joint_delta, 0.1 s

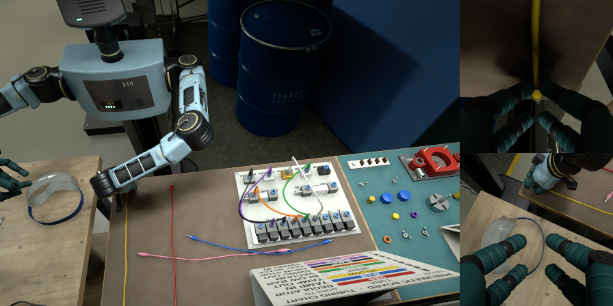R joints 89 60 -59 95 119 -113 24, 422 -245 1138, -18 39 -90, 91 42 0, 19, tips 18 -17 131, 19 17 131, -19 17 131, -19 -17 131. L joints 95 4 -112 86 -53 76 -18, 318 -49 888, -50 -1 -87, 3 -100 0, 4, tips 19 10 131, 19 -10 131, -19 -10 131, -19 10 131. Torso joints 684. Base. Camera 853 233 1786, -56 11 -82, 16 99 3

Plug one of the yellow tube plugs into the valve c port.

Ri500501500m500501500r500500500 L508510499571492465548501t500501500i500499500m500499500r500501500 B500500500
